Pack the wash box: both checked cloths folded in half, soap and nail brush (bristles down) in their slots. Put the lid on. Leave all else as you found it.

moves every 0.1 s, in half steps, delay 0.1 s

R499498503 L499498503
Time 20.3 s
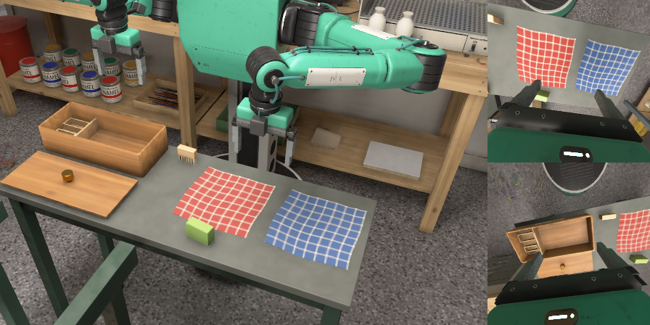C540 R427653517500600500593500462110e357609577 L516667456500600500592500461110e602625487

B504504506
B512514520
B521524536
B526530545
R509500495 B526530543
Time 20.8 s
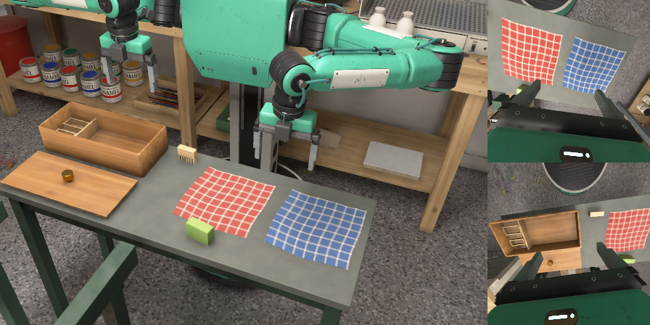C540 R443653498500600500596500471110e367609551 L537668447500600501596500471110e620625486

B519522532
B509510515
hold
hold
hold
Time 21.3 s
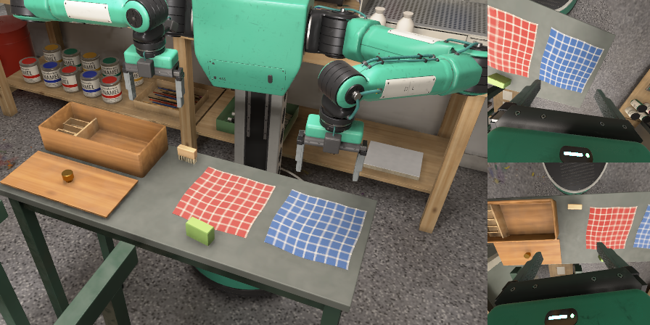C540 R452653489500600500597500477110e374609537 L549667443500600500597500476110e631625486

hold
hold
hold
hold
hold
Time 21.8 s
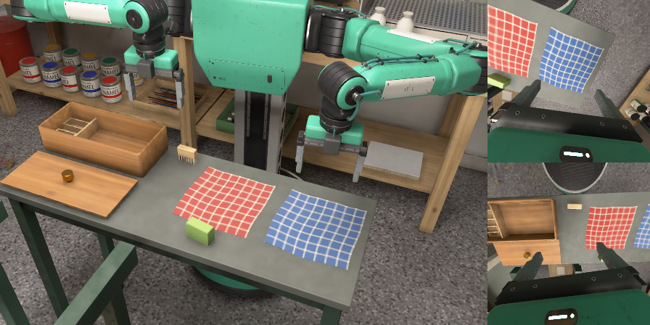C540 R453653488500600501597500477110e375609537 L550667442500600501597500476110e631625486

hold
R510514494500522500460 L482506508500522500460
R521528488500546500460 L463514516500544500460
R526534485500552500460 L458516519500552500460
R523532484500552500461 L458516519500552500461
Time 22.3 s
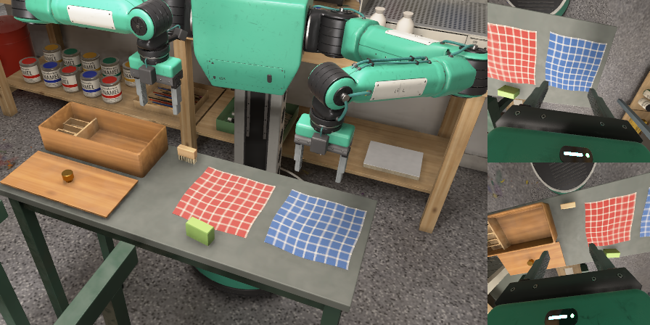C540 R456657486500600501590500456071e376610535 L544670444500600501590500455071e628626484

R524532486498552501500e520496479 L458516519498552501500
R524532486498552501500e520496479 L458516519498552501500e471502482
R526532485499552498500e521502477 L459514521500550500500
R524532486499552498500e521504477 L458514519500550500500
R524532486500552500500e521504477 L458516519500552500500
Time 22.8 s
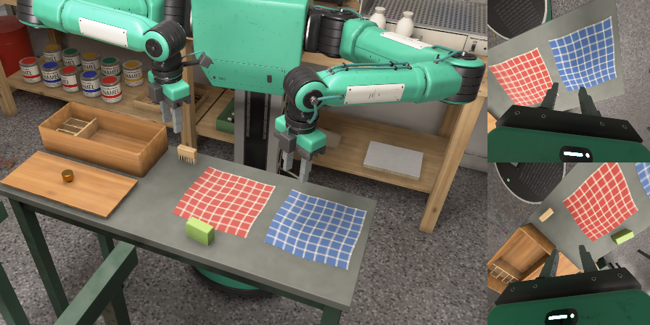C540 R464668481500600501552500415042e383609527 L532675449500600500553500415041e619627478

R524532486500552500500e523504476 L460516518500550500500
R524532486497552499500e524502477 L460516518500550500500
R524532486497552499500 L458516519500552500500
R522532485500552500500 L458516519498552501500
R523534487500552500500 L460518518498550501500
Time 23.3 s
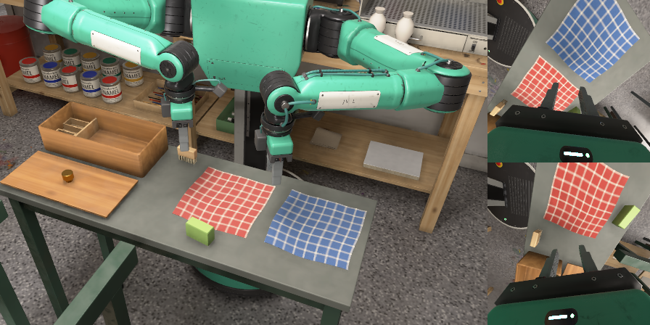C540 R470677477500600501504501400042e390610521 L520680454500600500505500400041e611630473

R519536489498552501500 L463522516500550500500
R517540490498550501500 L468528516500550500500
R514542492499544498500 L471536514500544500500
R511544496499534498500 L478540510500536500500
R506546499500518500500 L486542508500520500500e485518494
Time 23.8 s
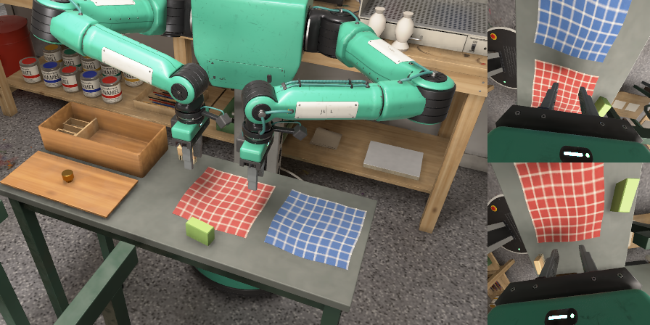C540 R475688474500600501464501407042e394613517 L512688457500600500465500406041e604634471

R504542500e509516488 L494540506e493516499
R503524501e503508494 L497522504
L499506503
hold
hold
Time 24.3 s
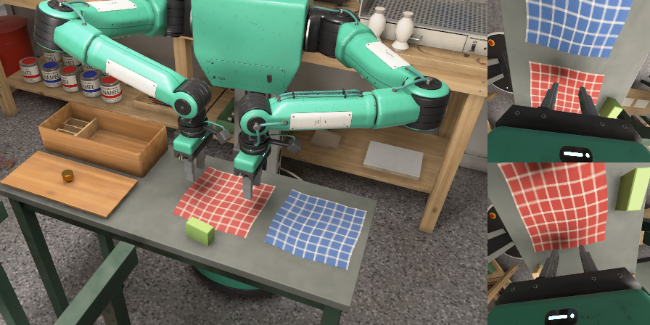C540 R476695473500600501459501409042e396616514 L511695458500600500460500409041e602637470

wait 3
R499498503
R499496503 L500496504
hold
R499498503
hold
hold
R499526503 L501526502
R497552504498498501500 L504552503498498501500
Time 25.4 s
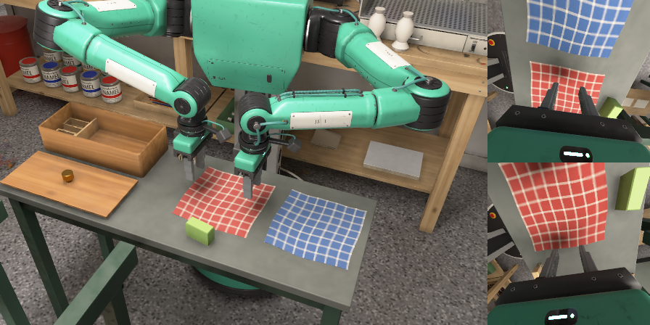C540 R475695474500600501460501409042e395616514 L511695458500600500460500408041e603637470

R499558503 L503558501498496501500
R499550503500498500500 L501550502
R499538503 L501538502
R499530503 L499530503
R501516502 L499516503
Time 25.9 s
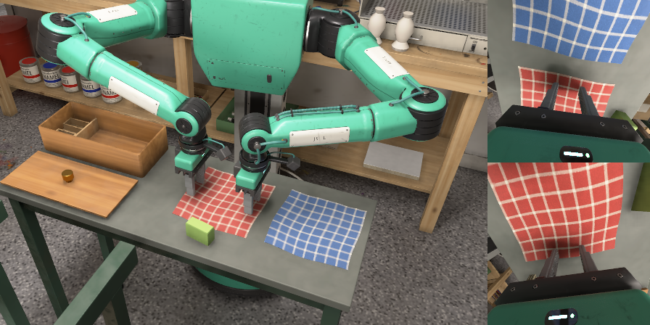C540 R475709474500600500461500408042e396623512 L512709458500600500461500408041e603645470

hold
hold
R501506502 L499504503
R501506502500500500490 L499506503500500500490
R501506502500500500490 L499506503500500500490
R500504500499500498490 L499504503500500500490
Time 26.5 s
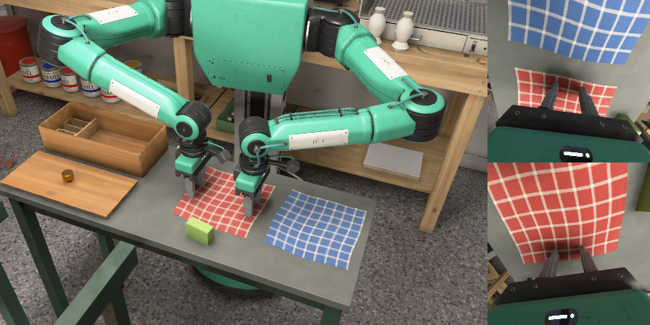C540 R475710474499600501461500408037e396625512 L512710458500600499461499408041e603646470

R498506501499500498490
R498506501500500500490 L499506503
R499506503500500500490 L501506502500500500490
R498504501500500500491 L501504502500500500490
R498506501500500500493 L500506500500500500490
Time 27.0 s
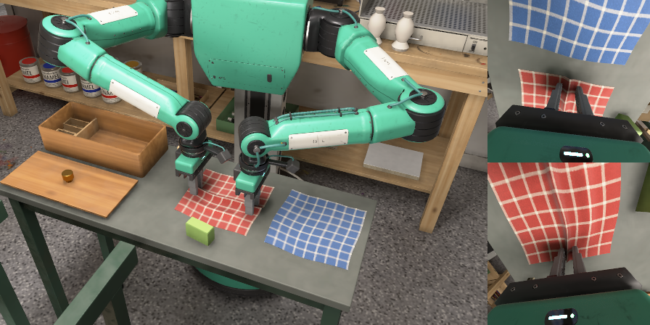C540 R475710474500600500461500408010e396625512 L512710458500600500461500408023e603646470

R498506501500500500495 L500506500500500500490
R498502501 L501502502500500500491e497496499
R499500498 L499498503500500500493
L499498503500500500495
hold
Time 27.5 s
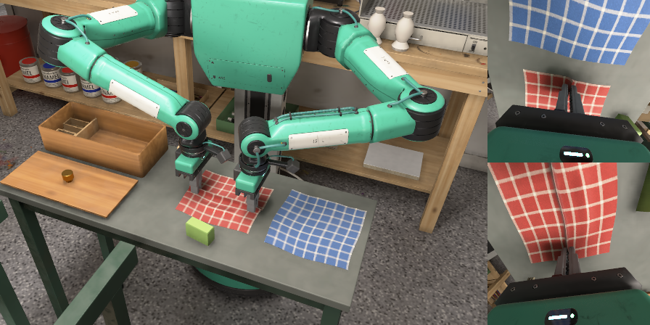C540 R475710474500600501461501408003e396625512 L512710458501600500462500408003e602645470

R498498501
hold
hold
R501472502 L499472503
R501444502e496470509 L501442502
R499420503e498456513 L501418502
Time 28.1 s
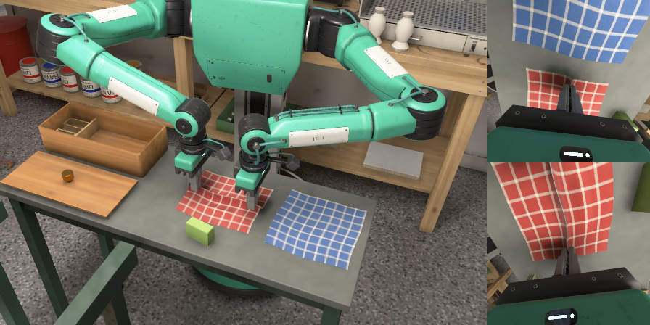C540 R475704474500600500461500408003e396621513 L512704458500600500461500408003e603642470

R499406503e497452515 L499406503
R501402502 L499402503
R499402503 L497402504e494452501
R492402507 L490402506e487448501
R481406511 L479406512
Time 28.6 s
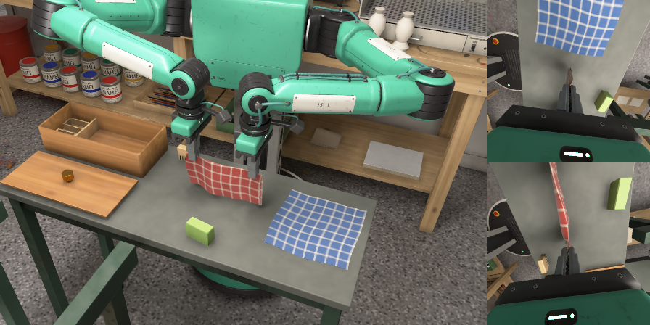C540 R475680474500600500461500408003e395610517 L511680459500600500462500408003e603632470

R456422520 L454422524500500500500
R433440531 L431440532
R414466539e435492564 L413466542
R405486542 L405486544
R403496543 L404496545e404486492
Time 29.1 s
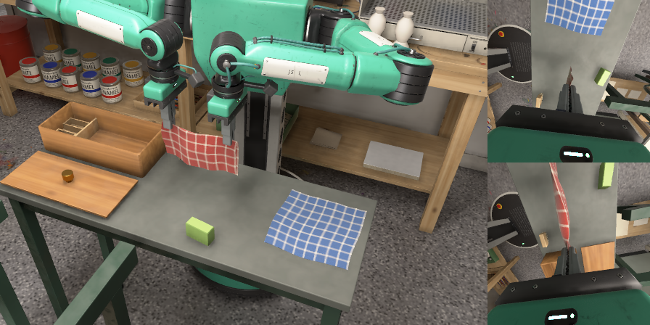C540 R458664481500600500461500408003e383603531 L494664466501600499462500408003e588621468

R404498545 L404498545501500502500e404490497
R404498545500498500500 L405498547e404494501
R404498545 L405500547e403496507
R405498544 L404500545500498500500e399496513
R405498544501500502500 L405498544e398498519
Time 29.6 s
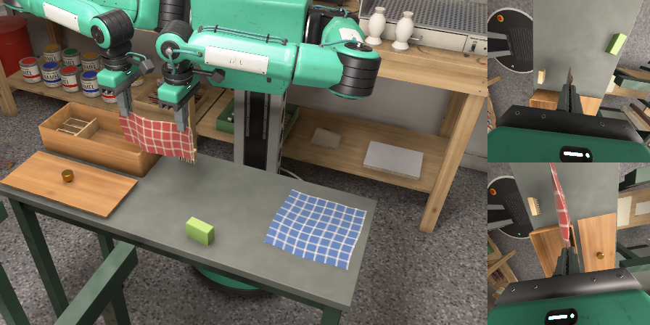C540 R431664493501600500462500407003e364610554 L467664478501600500462500407003e561618468

R405500542 L406498546e403502523
R407500543 L408500545e404500529
R407500543 L408504545e407502534
R412508540501498502500 L412510543e415506536
R434530530 L435530532
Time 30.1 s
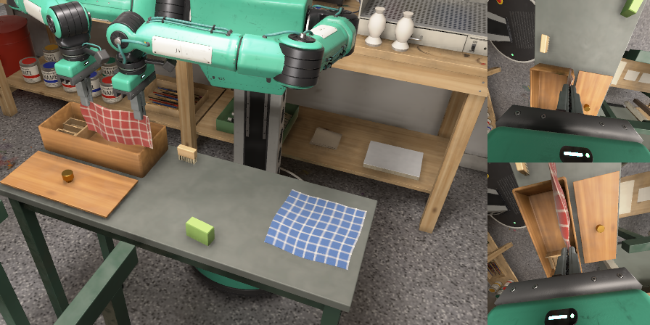C540 R404665505501600500462500407003e353620580 L440665491501600500463500407003e533617476

R459552521 L461552520
R484564509 L483566507501498502500
R497568504 L497568504
R506566510 L506566510e502532495
R509564520 L510564522
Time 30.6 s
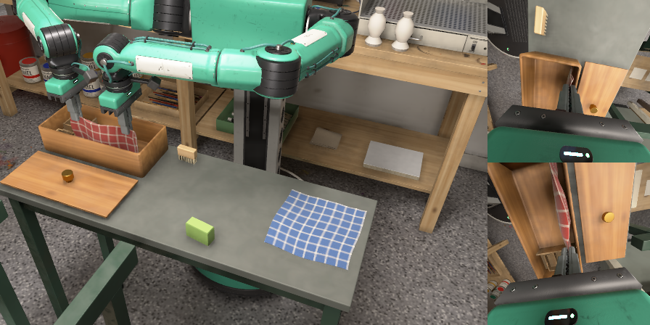C540 R396681509500600501463501407003e351629590 L432681494501600500463501407003e523625479

R514554533 L514554533498500501500
R517546543 L517546543
R519542546e498512533 L521542546
R521540546 L521542546
R519538542 L519540542
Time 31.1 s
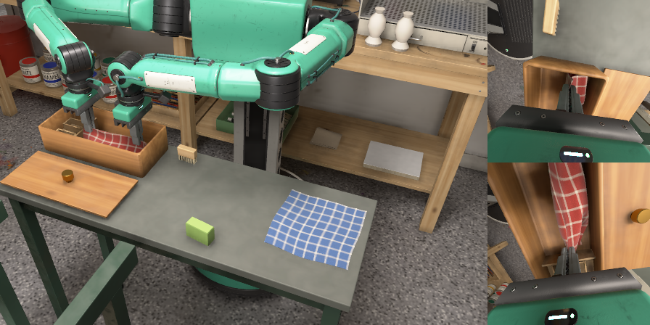C540 R399696519500600500463500407003e350634597 L436696505500600500463500407003e524632478

R516538537 L515538535
R513536532 L513534532
R512530525 L512530525
R509516516 L507516517
hold
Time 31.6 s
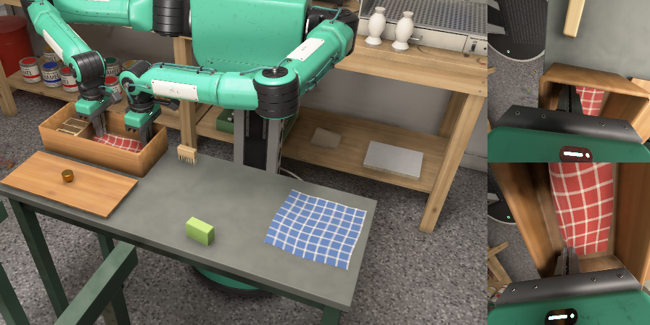C540 R403705528500600500463500407003e350638603 L439706513500600500463500407003e523637477

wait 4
R503498501 L503498501
hold
hold
R503498501500500500510 L503500501500500500511
hold
L503498501
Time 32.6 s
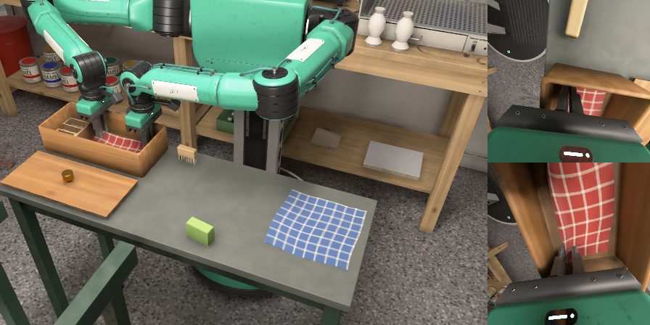C540 R403706528500600500463500407013e350638603 L439706513501600500463500407014e523638477

hold
R502492503 L504492503
R504466507 L504466507e503474501
R507434508e501494511 L505434509
R507410505e501482502 L506410506
